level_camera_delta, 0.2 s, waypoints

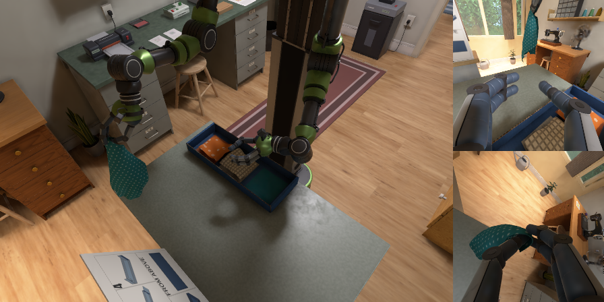R -412 611 576, -66 64 -38, -74 -63 22, 0, tips 0 -6 146, 12 5 147, -12 3 148. L -24 761 624, -97 18 -15, -15 3 99, 32, tips 0 25 146, 12 -23 147, -12 -24 146. Base. Camera 950, -5 77 64, 100 7 0

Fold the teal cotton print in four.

R500500500500499500500t500511495i500491496m500491496 L499500500501501500500t500500500i500500500m500499500 B500500500
